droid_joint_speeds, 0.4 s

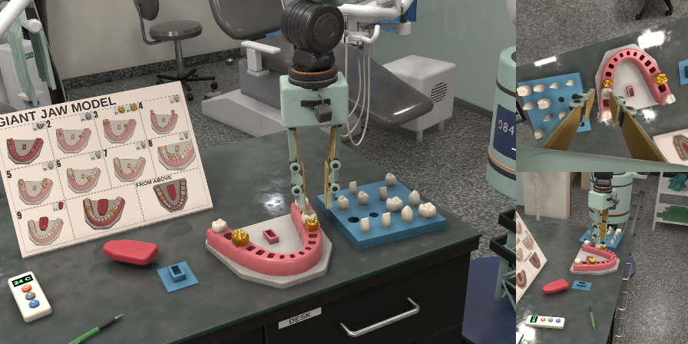R joints -6 44 114 0 22 -61, 727 70 104, 1 0 -100, 92 -40 1, 38. Torso joints 155. Base. Camera 1235 996 689, -35 -83 -45, -91 42 -6

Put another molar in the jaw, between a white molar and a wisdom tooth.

[-0.05, -0.13, 0.39, 0.00, -0.26, 1.19, 0.78, 0.000, 0.000, 0.000, 0.000]
